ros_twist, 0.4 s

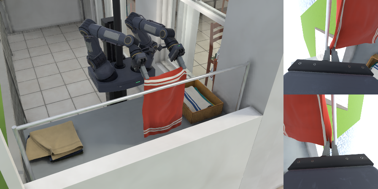R 669 -113 1296, 85 0 -53, 53 0 85, 6. L 668 112 1297, 85 0 -53, -53 -2 -85, 5. Base. Camera 1801 -671 2143, -72 34 -60, 43 90 0

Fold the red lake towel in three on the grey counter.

right_twist: {linear: {x: -0.001, y: -0.001, z: -0.032}, angular: {x: -0.01, y: 0.05, z: 0.00}}
right_gripper: {position: 0.007}
left_twist: {linear: {x: -0.001, y: -0.001, z: -0.031}, angular: {x: 0.01, y: 0.06, z: -0.02}}
left_gripper: {position: 0.004}
cmd_vel: {linear: {x: 0.000, y: 0.000}, angular: {z: 0.000}}
